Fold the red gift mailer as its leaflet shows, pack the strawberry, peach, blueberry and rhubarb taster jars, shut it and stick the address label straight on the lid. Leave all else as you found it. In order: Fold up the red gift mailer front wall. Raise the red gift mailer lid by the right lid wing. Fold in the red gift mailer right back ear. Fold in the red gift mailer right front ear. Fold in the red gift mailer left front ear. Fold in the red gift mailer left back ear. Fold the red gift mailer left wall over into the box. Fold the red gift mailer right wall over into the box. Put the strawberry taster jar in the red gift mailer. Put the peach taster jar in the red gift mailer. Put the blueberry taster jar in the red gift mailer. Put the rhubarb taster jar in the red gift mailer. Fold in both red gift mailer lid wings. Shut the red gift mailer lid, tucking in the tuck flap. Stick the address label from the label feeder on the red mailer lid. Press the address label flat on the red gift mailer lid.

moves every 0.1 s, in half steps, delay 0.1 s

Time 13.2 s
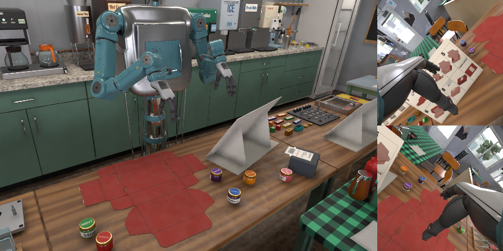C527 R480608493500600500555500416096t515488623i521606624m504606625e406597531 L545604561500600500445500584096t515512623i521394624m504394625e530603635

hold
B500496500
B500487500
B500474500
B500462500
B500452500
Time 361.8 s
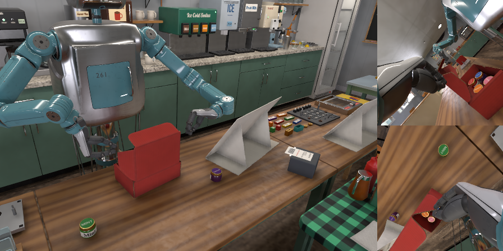C527 R436623444578538549468592478000t516538624i521553626m504553626e336592447 L503629494453574451564566539000t514453623i521448625m503452624e506597582

R547524475t499505500 L497516488500496518500
R554526480t500508497i499494497m500497498 L499516488500496518500
R537518488t502516493i499488495m501495497 L499508490
Rt504525487i498482491m501491495 L498504496500498504500
Rt504527486i498480490 L500500500
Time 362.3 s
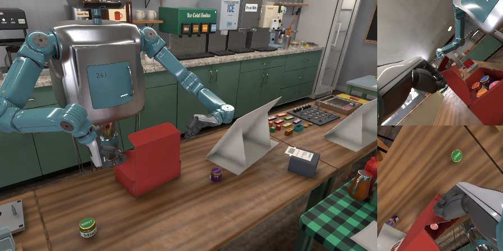C527 R446628439575541552468591473000t515543623i521550625m504549624e349594446 L502632491445567449553574541000t514453623i521448625m503452624e503599576

Ri497481491
Rt504524488
R502502504m500492496 L494498497e503496506
R503506512 L483494494
R504506523 L475494493
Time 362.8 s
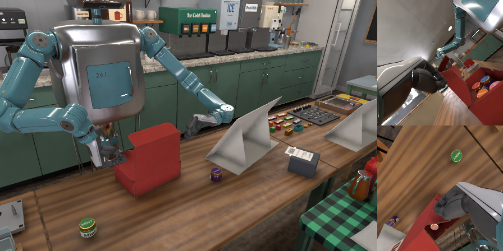C527 R446628440575542551468591473000t514545623i522549625m503548624e349594446 L502632490446567449553574541000t514453623i521448625m503452624e503599576

R503504526m502494496 L472498497
R501502526 L472500503498500498500
R497502528 L471500507496500498500
R497502530m501493496 L471500505496500498500
R497502530 L471502505496500498500
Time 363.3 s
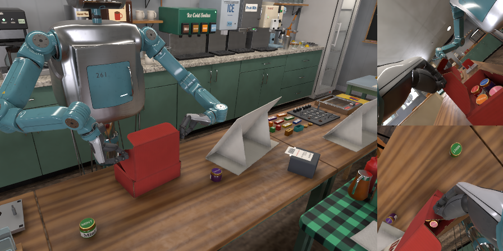C527 R446629446575542551468591473000t514545623i522549625m505548624e348595447 L494631490447567448554574540000t513454623i521449625m503452624e502601581

R497502530 L471506505494500495500
R497504530 L471506507494500495500
R493506527 L473508511492500495500
R491510525 L474510513491500493500t505476488
R489514527i497481490 L474516515489502491500t505477489i499518492
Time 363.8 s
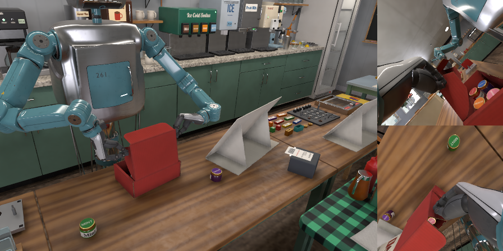C527 R444630453575542551468591473000t515546622i522550625m506548624e345597449 L488632493450566444557574536000t513454623i521449625m503454623e499604587

R487518527500498500500 L474520519489502489500t505478489i499517492m501504498
R485520527 L474524521487502489500t504479490i499517492e489508529
R483524524 L476524520487500489500t504480491i500516493m501503498
R488520519 L480520514491500491500
Lt504480491
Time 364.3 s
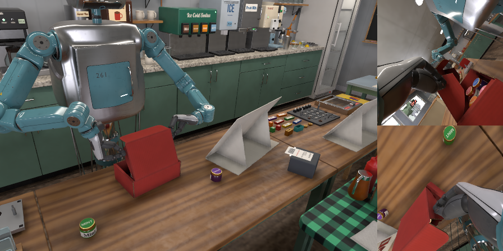C527 R440635459575542552468591472000t515546622i522550625m506548624e341598451 L483637498456564437564572528000t513455623i518448626m503454623e496606595

R500504504 L494504499498502498500m501503498
hold
hold
hold
hold
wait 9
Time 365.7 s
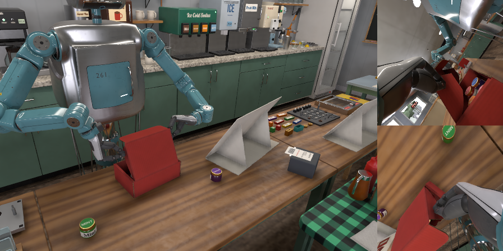C527 R439636460575542552468591472000t515546622i522550625m506548624e340599452 L483637498457563436565571527000t513455623i517448626m504454623e495606596

hold
hold
hold
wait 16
R495508508 L491510505496500496500
R488516515 L485520512491500491500
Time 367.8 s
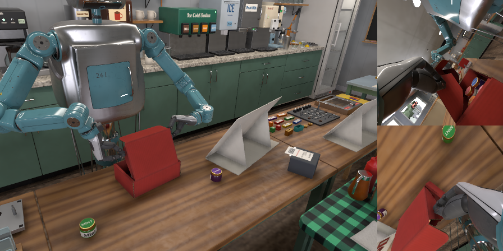C527 R439636460575542552468591472000t515546622i522550625m506548624e340599452 L483637498457563436565571527000t513455623i517448626m504454623e495606596

R484522516 L482526516489502489500t504479490m501504498
R487524513 L486526515489502489500t505478490i502518492
R489526513 L491526513489500489500
R491526513 L491526513487500489500
R491526511 L491524511489500491500t503481491i497515493
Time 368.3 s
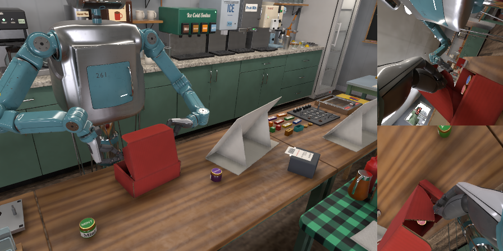C527 R436642464575542552468591472000t515546622i522550625m506548624e336600454 L479644502462560430572567519000t515453623i523449626m504452624e491609599

R491524509 L491524509491500491500t503482492
R491522507 L493524509491500491500
R493522505 L493524509489500491500i498516493
R496522504 L495522508491500493500
R496520504 L497518508493500493500i498515493
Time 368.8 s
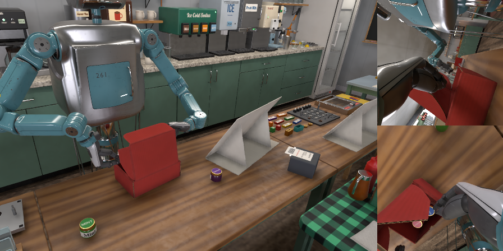C527 R434648466575542552468591472000t515546622i522550625m506548624e334601456 L477650504467556424577563513000t514453623i522449626m504452624e487611601

R496512504 L500510504t503484493i497514494m500504498
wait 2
Lt503486494i500515494m501503498
Li500514494
hold
Lt504483492i500516493m501505497
Lt504481491i499517492
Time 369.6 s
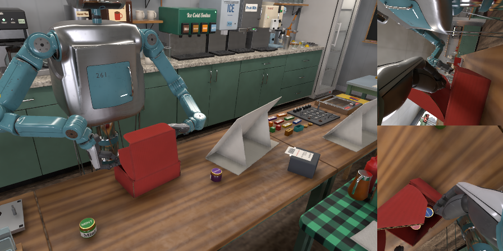C527 R433650466575542552468591472000t515546622i522550625m506548624e333602457 L477652505468555423578561511000t514453623i520448626m504451624e486612601

Lm500506497
Lt503480490i496517492
Lt503480490i494512494m500507496
Lt503483492m501506497
hold
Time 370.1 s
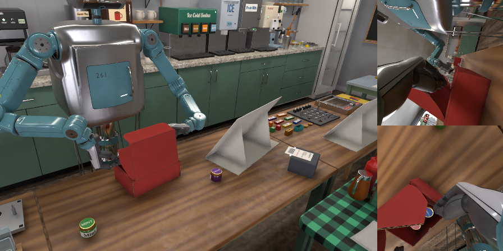C527 R433650466575542552468591472000t515546622i522550625m506548624e333602457 L477652505468555423578561511000t513450622i521453624m503451624e486612601

Lt505484492
Lt504485493
Lt504484492
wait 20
R495498491 L514496505509494509500
R490494483 L527490511520488518500
R488492481 L533484511526486521500e520480518
R488494483 L533484511526486521500t504487494i498511495m501506497
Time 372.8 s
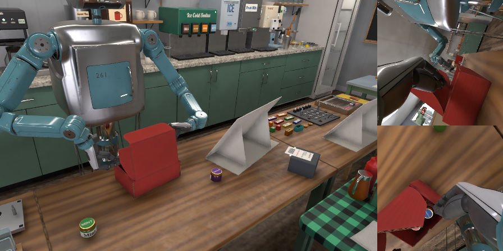C527 R432649464575542552468591472000t515546622i522550625m506548624e332601456 L481650506468559426572566521000t513450622i521453624m504451625e487611602

R488494483 L531484509524486523500
R488494481 L527484507524486523500t505486493
R488492481 L524480499526486523500t505491496i501507497m501504498
R492492483 L519476490526488523500t504501500i501501499m501500499
R498488484 L518476486526488523500t503512502i501491501m500494500
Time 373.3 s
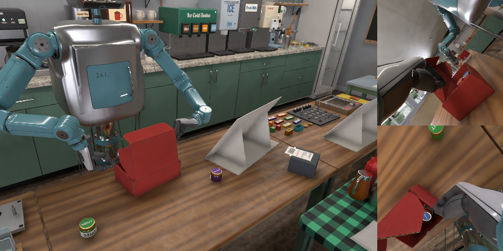C527 R429647460575542552468591472000t515546622i522550625m506548624e330598455 L488646508463569437555571545000t512450622i520452624m504449625e492606606

R505486486 L515478488524486521500t503510503i501494501m500497500e524480502
R509484487 L515478488524486521500t503514503i501491501m500494501
R511482487 L513480487526486521500t503513504i500494501
R509482487 L516480486526486523500t503515504i500492502m500494501
R507482489 L515480488526486523500
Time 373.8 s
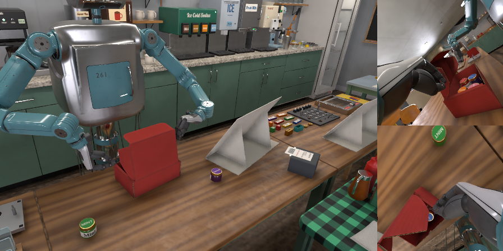C527 R431643456575542552468591472000t515546622i522550625m506548624e331596453 L491641505456574449535566567001t514459623i521444625m504443625e497601606

R509480489 L515478488524486523500t500505500i500497500m500497500
R509482489 L516478486524486521500
R509484491 L516482484526486521500t500503500i500497500m500497500
R509482491 L512484481526486521500
R509482489 L508488479526486523500t500506500i500494500m500494500
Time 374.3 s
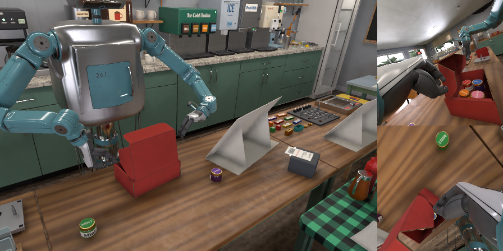C527 R433639453575542552468591472000t515546622i522550625m506548624e333595451 L495636501447575460513553584013t515467624i521439625m504439625e503596605

R509482489 L506488477524486523500t500503500i500497500m500498500e522480480
R511482491 L507490475524486521500t500507500i500493500m501493500
R515484492 L505490474526486521500t500502500i500498500m501498500
R517488492 L504492476526486523500t500507500i500493500m500493500
R519490494 L502492476524486521500t500502500i500498500m500498500
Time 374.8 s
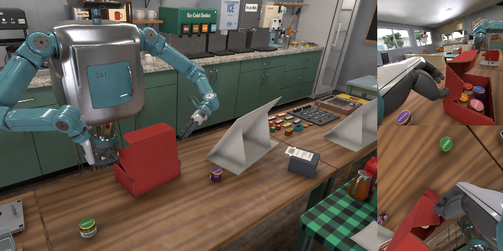C527 R436634451575542552468591472000t515546622i522550625m506548624e336594449 L496633496437572470494533594026t515473624i521433625m504432625e508591599

R519488496 L485496472517490514500t500506500i500494500m500494500
R517488496 L469498471509496509500
R510494497 L474500481
hold
hold
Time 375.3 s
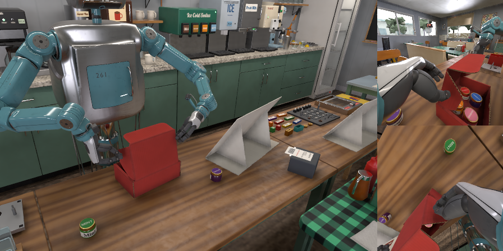C527 R440632449575542552468591472000t515546622i522550625m506548624e341595448 L492632490432568474485522597038t515480624i521426625m504426625e510590594

hold
R507500515 L491500493
R513500528e513514509 L481502488
R511502533 L475504491498500498500
R501506528 L474506499495500493500
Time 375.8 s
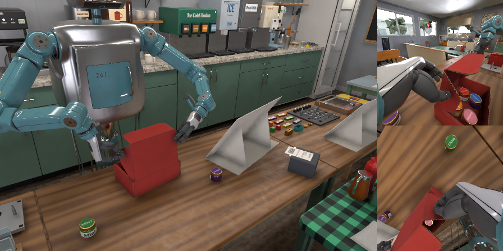C527 R441632453575542552468591472000t515546622i522550625m506548624e342596449 L489632489432569474486522596039t515480624i521426625m504426625e510590593

R493512527 L473508507489500489500
R489516525 L474508513483500486500t501500500
R488518523t503521490i497483492m499493497 L478512520478498482500
R486522523t504522489i497482491m499493496 L478514522476498479500
R484526520t504523488i497481490 L477518524474500479500e472524539
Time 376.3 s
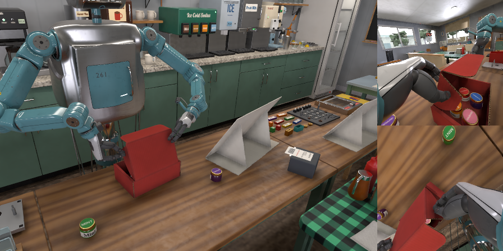C527 R439636459575542552468591472000t514546622i522550625m505548624e340598451 L484635491441572464489537592039t515480624i521426625m504426625e507593599

R484526520 L475520524474502479500
R484526516m501493496 L478520522476502479500
R486524515 L480520518478500482500i500501500
R491524513 L482520516480500484500t502500501
R493522509 L484520514484500484500
